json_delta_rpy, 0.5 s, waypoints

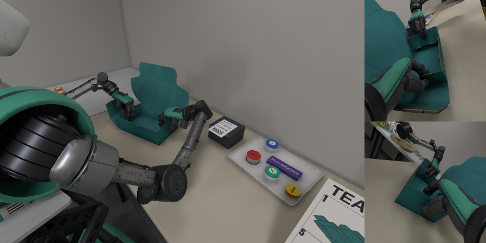R 527 -126 58, 0 41 -91, 0 91 41, 23, tips 15 30 124, 24 68 126, 6 68 125, -10 40 66, -21 39 60. L 517 114 41, -18 -16 -97, -33 94 -9, 0, tips 12 -44 121, 24 -51 124, 6 -57 124, -11 -43 55, -21 -41 49. Base. Camera -36 -558 576, 70 43 -57, 51 -86 -2

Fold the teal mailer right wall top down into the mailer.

{"right": {"position": {"x": 3.1, "y": -0.4, "z": -21.0}, "rotation": {"roll": -2.4, "pitch": 0.4, "yaw": 0.0}, "grip": 0.04, "thumb": {"thumb_x": 0.5, "thumb_y": 7.7, "thumb_z": -1.9}, "index": {"index_x": -0.4, "index_y": -7.7, "index_z": -1.3}, "middle": {"middle_x": -0.3, "middle_y": -6.0, "middle_z": -1.6}, "ring": {"ring_x": 0.0, "ring_y": 0.0, "ring_z": -2.4}, "little": {"little_x": -0.1, "little_y": 0.0, "little_z": -2.5}}, "left": {"position": {"x": -1.7, "y": 0.6, "z": -19.8}, "rotation": {"roll": 0.7, "pitch": 3.1, "yaw": -0.4}, "thumb": {"thumb_x": 9.5, "thumb_y": -33.6, "thumb_z": -20.8}, "index": {"index_x": -5.5, "index_y": 16.2, "index_z": -8.5}, "middle": {"middle_x": -1.4, "middle_y": 20.4, "middle_z": -11.6}, "ring": {"ring_x": -0.3, "ring_y": -0.3, "ring_z": 0.1}, "little": {"little_x": 0.0, "little_y": -0.6, "little_z": 1.9}}}
